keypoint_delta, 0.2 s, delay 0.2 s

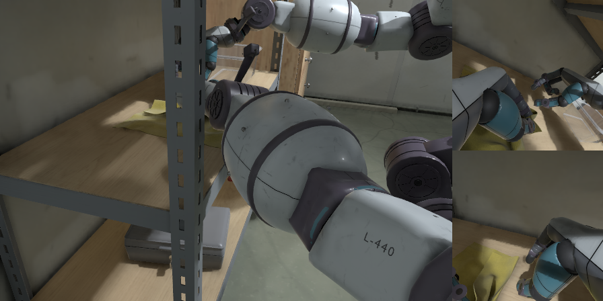R -92 247 861, -28 88 -38, -95 -19 26, 19, tips 22 31 153, 22 86 155, 9 54 93. L -22 248 761, 26 35 90, 96 -1 -27, 0, tips 21 -48 153, 25 -67 155, 9 -56 80. Camera 757, 2 45 89, 100 -4 0

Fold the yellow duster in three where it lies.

R559523532510462440509470441t500500500i500500500m500500500 L500500500t501493498i501508497m500500500
